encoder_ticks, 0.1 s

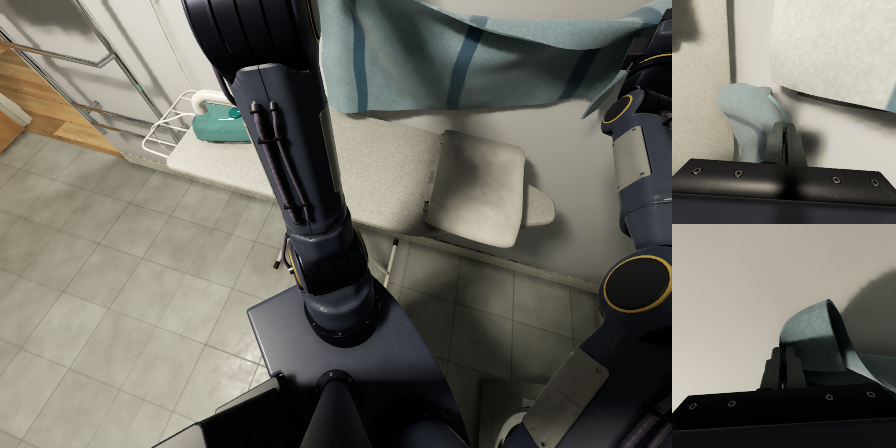R joints -40 69 -11 40 -1 -21 61, 733 253 1291, 80 55 25, 41 -19 -89, 5. L joints 82 -1 20 63 5 64 68, 291 689 1288, 44 43 -79, 55 56 62, 3. Torso joints 538. Camera 1 58 1533, 20 39 -90, 89 -46 0
1596,2831,1927,2505,2035,1804,2748,5,2984,2037,2280,2765,2102,2777,2824,3,538

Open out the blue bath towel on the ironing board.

1597,2832,1929,2505,2032,1800,2750,0,2984,2036,2280,2765,2103,2776,2824,5,538
